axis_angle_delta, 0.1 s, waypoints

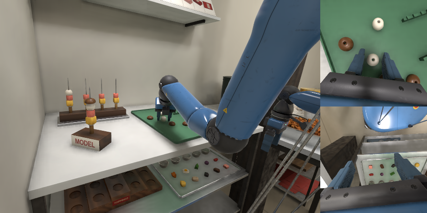R 192 -224 816, 7 0 -100, 0 100 0, 94. L 588 52 865, 46 -34 -82, -59 -81 0, 42. Camera -2 560 1129, 75 -61 -26, -62 -78 6

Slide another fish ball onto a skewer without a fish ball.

right position: 0.1 0.0 0.0; rotation: 0.07 -0.99 -0.12 0.4
left gripper: 2.2
